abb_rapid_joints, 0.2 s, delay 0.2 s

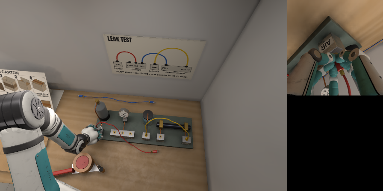R joints -36 46 136 28 -37 1, 457 197 84, 58 7 -81, 81 10 58, 13, tips 0 -10 143, 10 -3 142, 12 11 144, -13 11 144, -10 -2 142. Torso joints 788. Base. Camera 235 -199 1069, 49 19 -85, 37 -93 0
MoveAbsJ [-35.5,45.5,136.0,27.9,-37.0,1.1], vmax, fine, tool0;
g_MoveTo 12.8;
Set_thumb [0.0,-10.4,143.4];
Set_index [10.3,-2.7,142.1];
Set_middle [12.3,10.7,143.7];
Set_ring [-12.6,10.7,143.7];
Set_little [-9.5,-2.4,141.8];
Set_torso [787.6];
Set_base [0.0,0.0,0.0];

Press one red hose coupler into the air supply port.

MoveAbsJ [-30.4,43.2,135.5,16.0,-28.8,-0.8], vmax, fine, tool0;
g_MoveTo 0.0;
Set_thumb [0.0,-7.9,142.1];
Set_index [8.3,-2.9,140.4];
Set_middle [5.8,7.0,140.5];
Set_ring [-5.9,7.6,140.8];
Set_little [-7.3,-2.4,140.5];
